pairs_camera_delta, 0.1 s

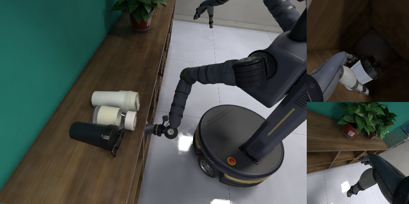R 270 -438 994, -5 66 75, -58 -63 52, 96, tips 15 -12 123, 21 106 124, 4 106 125, -13 107 122, -28 104 102. L -115 93 999, -65 -51 56, 76 -46 46, 96, tips 15 13 123, 21 -105 124, 4 -106 125, -12 -107 122, -28 -104 102. Camera 1247, 5 -66 -75

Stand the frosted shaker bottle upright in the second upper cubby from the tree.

R: position x=+0 y=+0 z=+0 | L: position x=+20 y=+11 z=-12 rotation rx=+0.0 ry=+0.0 rz=+0.1 thumb thumb_x=+0 thumb_y=+0 thumb_z=+0 index index_x=+0 index_y=+0 index_z=+0 middle middle_x=+0 middle_y=+0 middle_z=+0 ring ring_x=+0 ring_y=+0 ring_z=+0 little little_x=+0 little_y=+1 little_z=+0
